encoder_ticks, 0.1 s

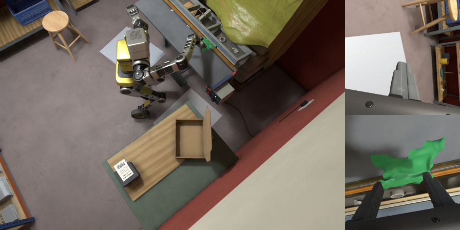R joints 106 -7 -113 72 -98 45 54, 544 165 817, 51 36 -78, -57 82 0, 66. L joints -50 65 -30 111 -142 88 -105, -107 426 521, -73 36 -58, -17 72 67, 0. Torso joints 228. Base. Camera 234 -942 2233, 2 33 -95, 100 -5 0
3260,1968,765,2864,938,2559,2666,66,1482,2786,1706,3316,428,3051,850,0,228,0,0,2048

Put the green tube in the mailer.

3218,1918,782,2760,1012,2606,2565,60,1482,2786,1706,3316,429,3052,851,0,228,0,0,2048
